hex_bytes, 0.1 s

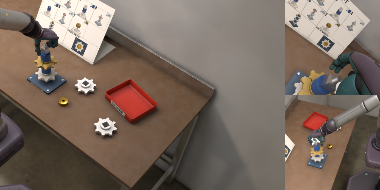R -262 1117 1259, 0 100 0, 59 0 81, 61, tips 15 9 125, 23 85 125, 6 85 125, -10 40 66, -22 39 60. Camera 1320, 11 73 68, 99 -15 0

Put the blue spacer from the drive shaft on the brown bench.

8018038208008008006C47F37CE80080082580080081980080080080080C800818
